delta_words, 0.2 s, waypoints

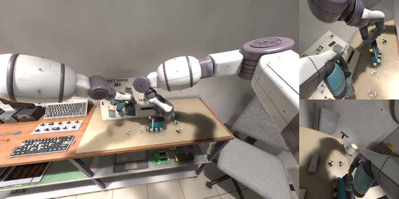R 82 457 414, 0 100 0, 90 0 -44, 0, tips 24 43 133, 27 71 134, 9 54 85. L -135 443 453, 0 100 0, -62 0 -79, 13, tips 24 -34 133, 26 -82 135, 9 -54 93. Camera 588, 0 61 80, 100 0 0

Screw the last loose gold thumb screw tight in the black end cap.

R left 2 away 1 cw 27 tipleft 1t502508497i501493497m500500496 L right 1 open 1i500499500m500500499
